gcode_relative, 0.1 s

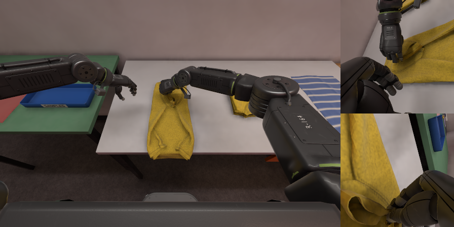R 631 22 865, 48 -1 -88, -10 99 -6, 0, tips 13 36 105, 18 45 106, 3 44 106, -11 38 102, -23 40 92. L 519 182 964, 1 0 -100, -61 79 0, 35, tips 12 -16 104, 18 -63 105, 3 -63 105, -10 -64 102, -24 -65 92. Base. Head 0 54. Camera 127 1 1385, 58 0 -82, 0 -100 0

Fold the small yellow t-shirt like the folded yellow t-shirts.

T1 G91 G1 X-0.3 Y-0.7 Z0.5 A0.0 B0.0 C0.0 S0.2
T2 G91 G1 X0.0 Y0.0 Z0.0 A0.0 B0.0 C0.0 S35.2
